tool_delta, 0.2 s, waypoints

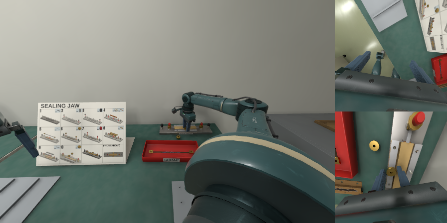R 121 434 595, 0 100 0, -37 0 93, 32. L -378 222 156, 0 100 0, 63 0 78, 110. Base. Head -51 28. Camera 1310, 0 47 88, 100 0 0

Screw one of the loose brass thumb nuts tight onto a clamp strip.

R500500500501500443500 L500500500 B500500500
